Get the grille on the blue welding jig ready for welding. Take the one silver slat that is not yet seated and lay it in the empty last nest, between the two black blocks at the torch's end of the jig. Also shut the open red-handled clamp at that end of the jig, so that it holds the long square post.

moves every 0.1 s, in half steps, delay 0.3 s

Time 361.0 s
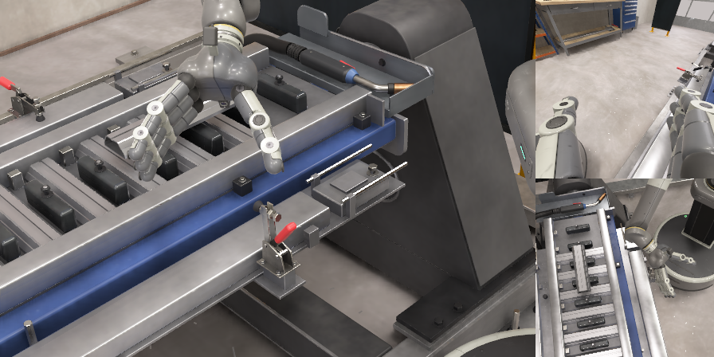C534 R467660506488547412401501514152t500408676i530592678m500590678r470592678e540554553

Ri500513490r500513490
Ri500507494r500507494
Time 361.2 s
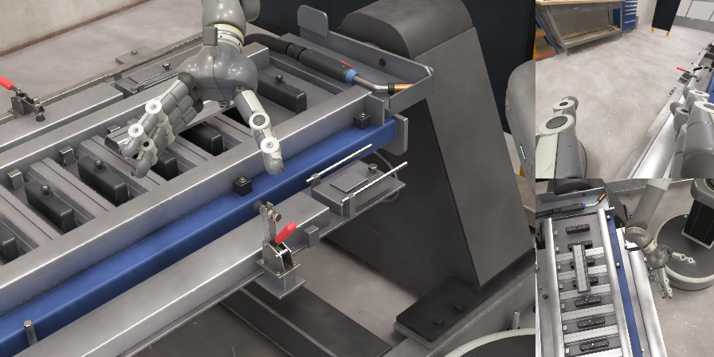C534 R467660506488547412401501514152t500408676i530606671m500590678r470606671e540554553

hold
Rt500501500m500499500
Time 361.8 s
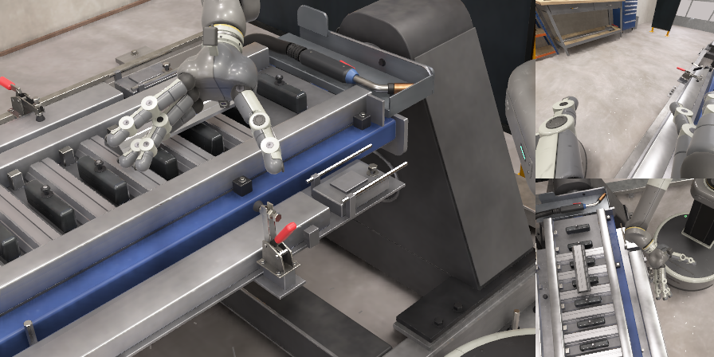C534 R467660506488547413401501514152t500408676i530625657m500589678r470625657e540554553

R492518605510518503500t500507500m500489500
R492520607510518505500t500507500m500488500
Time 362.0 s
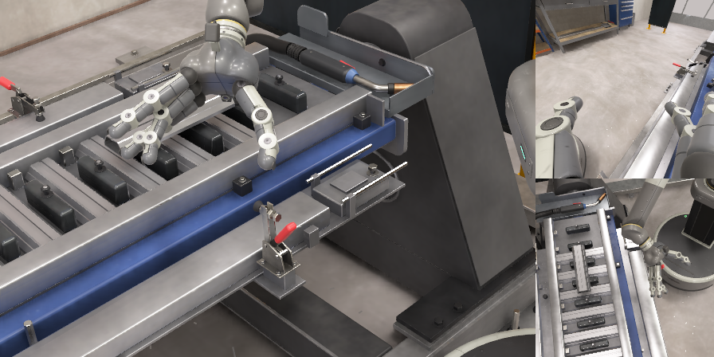C534 R466661513484549414402499518139t500417677i530625657m500579679r470625657e541554554

R492520605510518505500t500507500m500488500
R492520607512518505500t500507500m500488500
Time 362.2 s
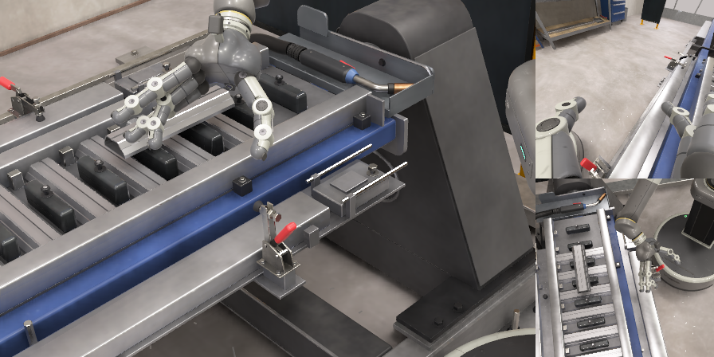C534 R465663525478552417403497524128t500422676i530625657m500573678r470625657e542555557

R492520605512518505500t500508500m500488500
R492520607510518505500t500508499m500489500
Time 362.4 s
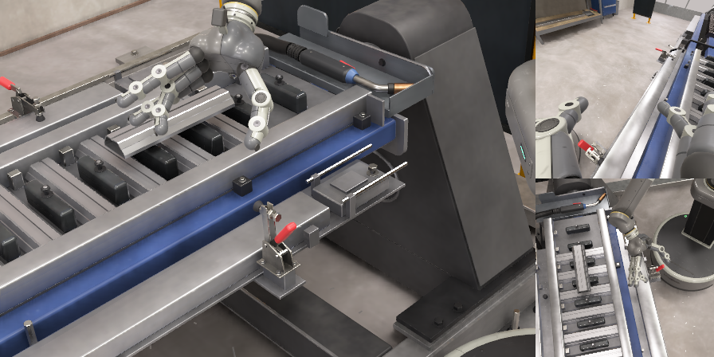C534 R464666537471554421405494531116t500426676i530625657m500565678r470625657e544555561

R490522607510518503500t500509500m500495500
R490524605512520503500t500509500m500496500
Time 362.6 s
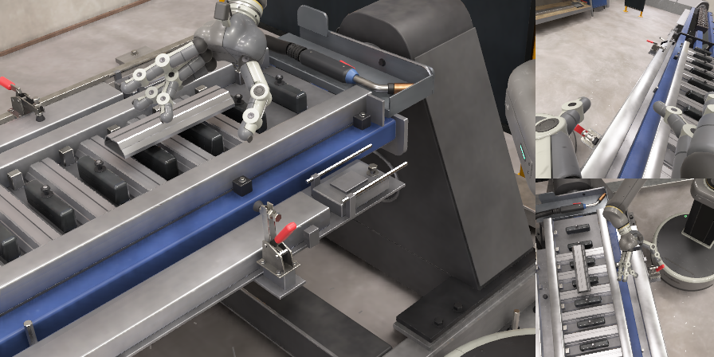C534 R463668549465557426407491537105t500430676i530625657m500558678r470625657e545556564

R490524603512520505500t500510500
R488526603512520505500t500510500
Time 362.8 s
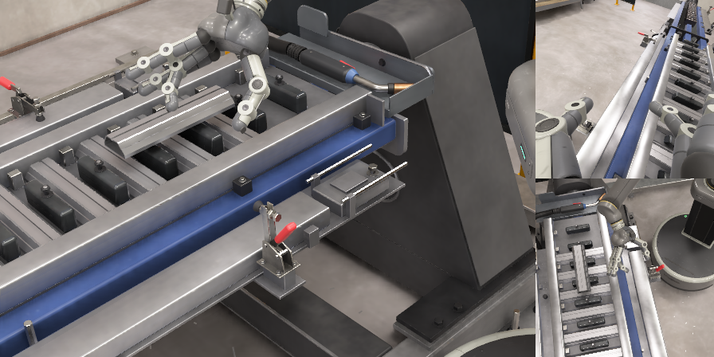C534 R461670561459559430410488543093t500435676i530625657m500551678r470625657e546558568

R486530603512520505500t500501500i500499501m500495500r500499501
R484532599512520505500t500508500i500495505m500483498r500495505e494532526
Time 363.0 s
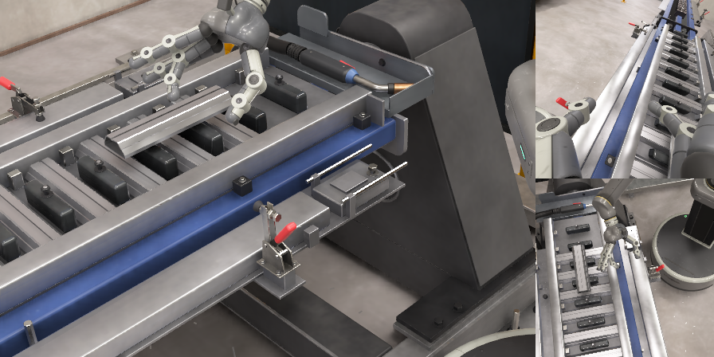C534 R460673573453561436414485548087t500440676i530625657m500550678r470625657e546561571

R482536599512520507500t500501500i500500501m500498500r500500501e492536527
R480540597512520507500t500512499i500497503m500490499r500497503
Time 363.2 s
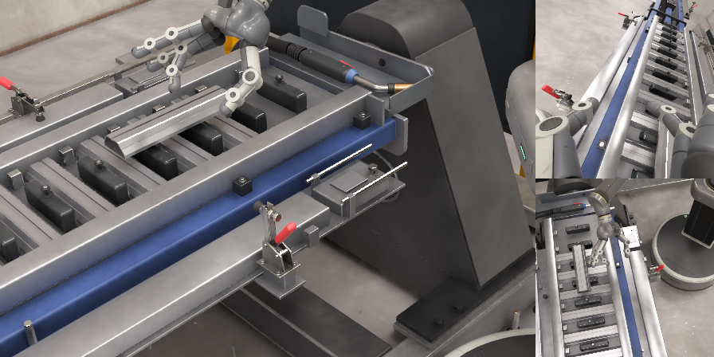C534 R458676585448563442418481554081t500445676i530625657m500549678r470625657e546563574

R478546595512522505500t500502500i500502498m500509501r500502498
R475550592512522505500
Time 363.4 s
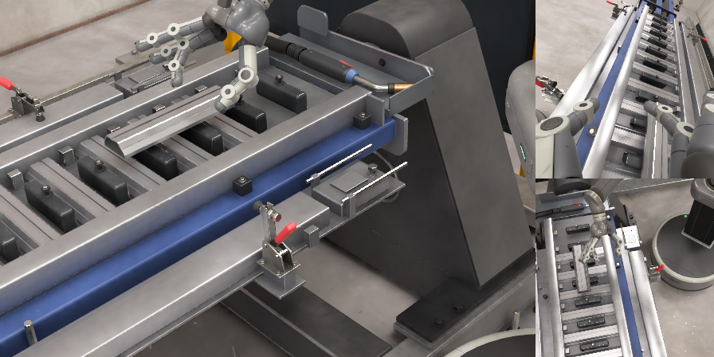C534 R456680596443564449422477558070t500447676i530623659m500540677r470623659e546567578

R473550582512520505500t500497500
R472550570512520505500i500503497r500503497
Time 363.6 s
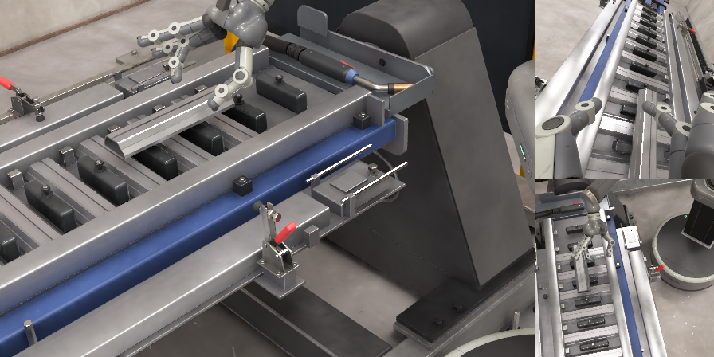C534 R454685607438565456427472563065t500451676i530622659m500539677r470622659e545572581

R481536545510514503500
R491514517
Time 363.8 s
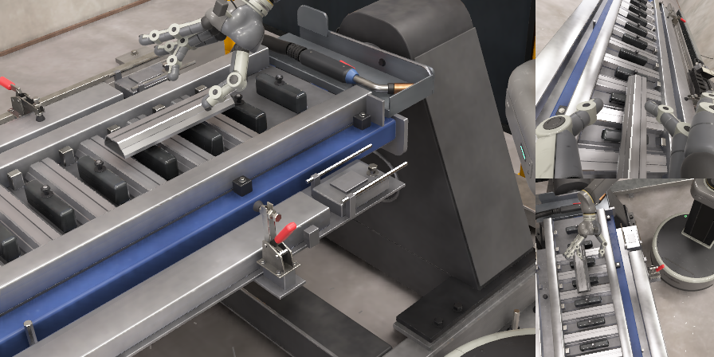C534 R451690617434565463432469567072t500451676i530622659m500546678r470622659e544578585

R496500502502504502500i500504496r500504496
hold
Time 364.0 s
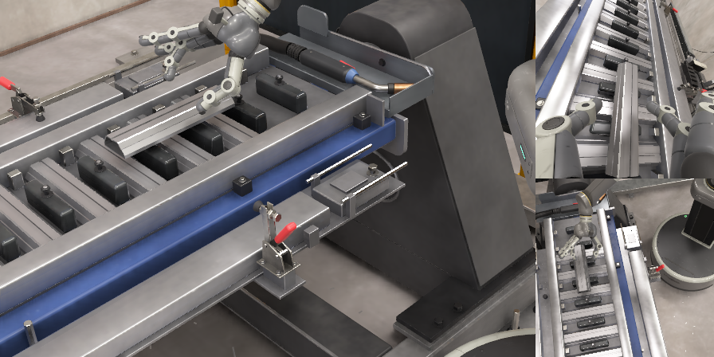C534 R448696624431565470437465570075t500450676i530622659m500548678r470622659e542584587

R500500498
R494514502
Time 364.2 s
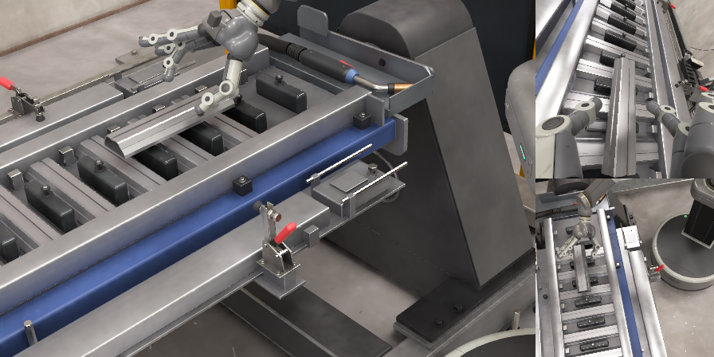C534 R447697626430565472438464570076t500449676i530622660m500548678r470622660e542585588

R484536507502502500500r500503497
R474552506
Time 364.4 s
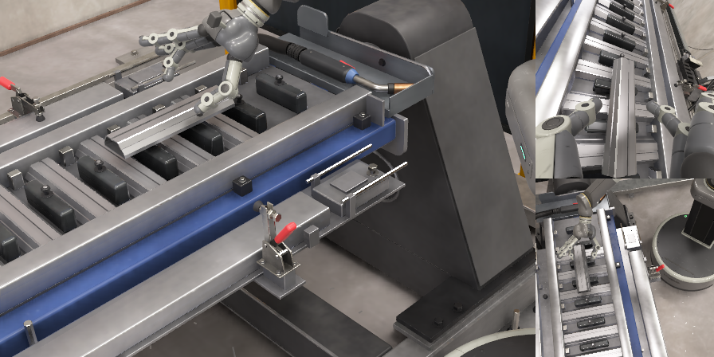C534 R447697626429565472439464570076t500449676i530622659m500548678r470622659e542585588

R472552500500502500500r500504496
R476544495
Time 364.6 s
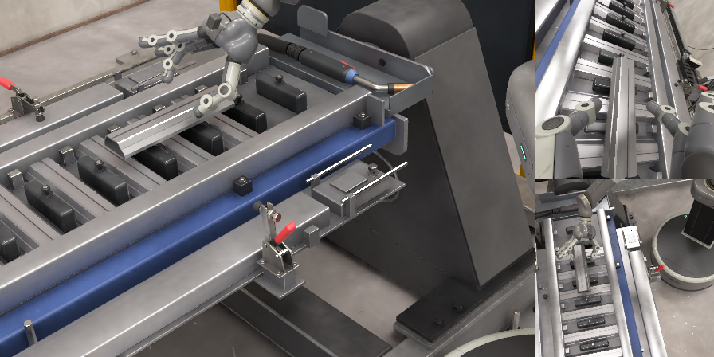C534 R446699626429565473439463570076t500449676i530622659m500548678r470622659e542586588

R482534493502502500500t500501500i500503497m500499500r500503497
R488522495t500509500m500491500
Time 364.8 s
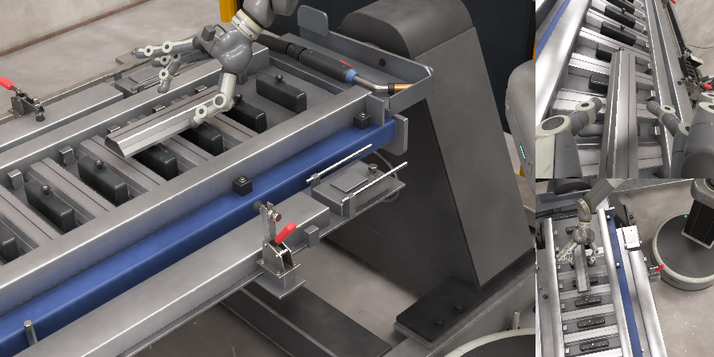C534 R443705627429566473439464571076t500449676i530622659m500548678r470621660e540591589

R494510498t500512500m500488500
R498504500t500512500m500489500
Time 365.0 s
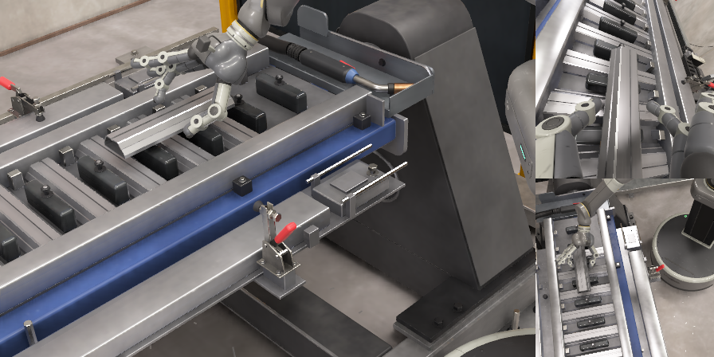C534 R441710626429566473440464571076t500449676i530622659m500548678r470621660e538597590

R500502500t500504499i500502498m500494498r500503497
Rt500511498i500499501m500480495r500499500
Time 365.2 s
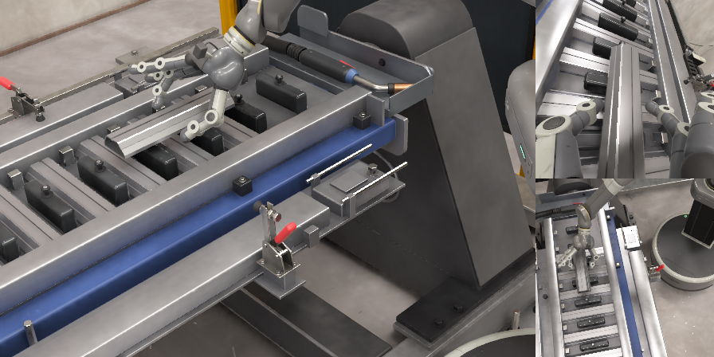C534 R439711626429566474440463571067t500453676i530621660m500543678r470621661e537599589

Rt500519495i500496504m500467489r500496503
Rt500520495i500493505m500466490r500494504
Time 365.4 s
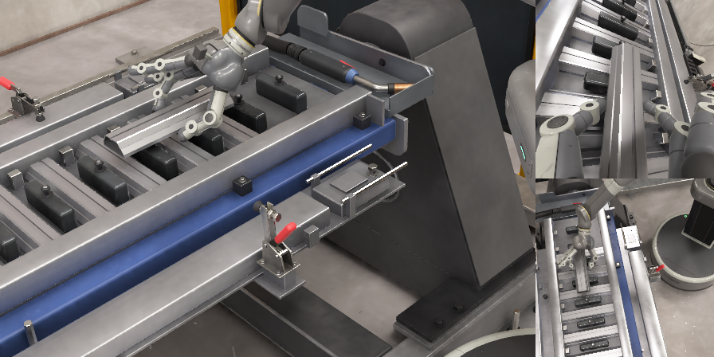C534 R439712626429566474440463571061t500457676i530621660m500541679r470620661e537599590

R504484502500508498500t500524494i500492506m500463489r500496503
R512458503500520498500t500524494i500492506r500498502
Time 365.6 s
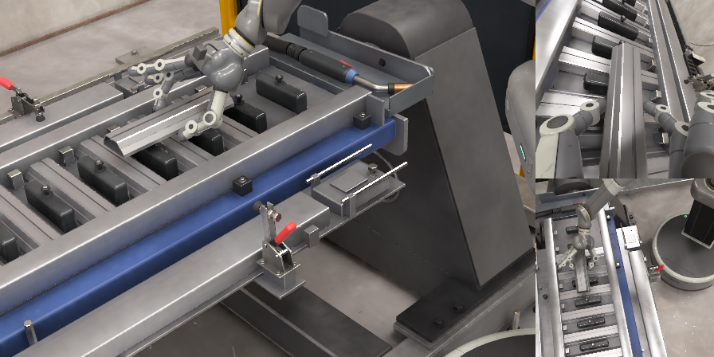C534 R439712626429566474440463571059t500457676i530620662m500540678r470617664e537599590

R522448507500528498500i500492505
R535460508500534496500r500499500e519426479
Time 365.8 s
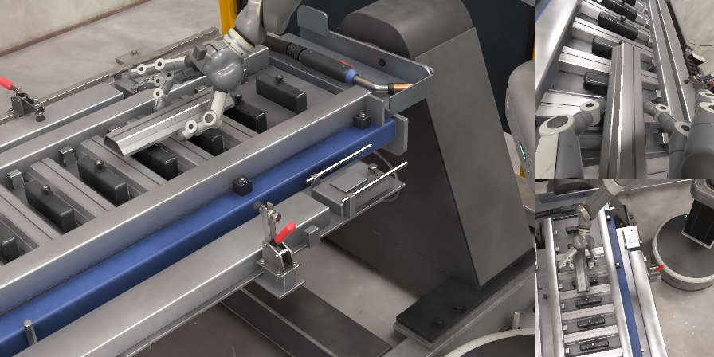C534 R439712626429566475440463572058t500458676i530615665m500539677r470610669e537599590

R543480509500536496500e521436481
R547492509500538496500i500495503r500497502e521450487
